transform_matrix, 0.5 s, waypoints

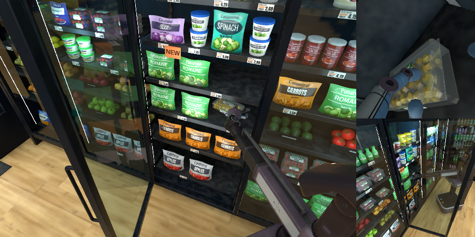R 863 -219 77, 75 -63 -22, -23 6 -97, 51, tips 0 0 147, 71 41 141, -16 9 108. Camera -148 575 999, 72 -27 -63, -36 -93 -1
matrix: -0.621 -0.234 0.748 0.863 -0.778 0.064 -0.625 -0.219 0.098 -0.970 -0.222 0.077; gripper: 0.051; thumb: 0.000 0.000 0.147; index: 0.071 0.041 0.141; middle: -0.016 0.009 0.108

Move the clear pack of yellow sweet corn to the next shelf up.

matrix: -0.624 -0.292 0.725 0.868 -0.776 0.119 -0.620 -0.230 0.094 -0.949 -0.301 0.058; gripper: 0.060; index: 0.083 0.048 0.137
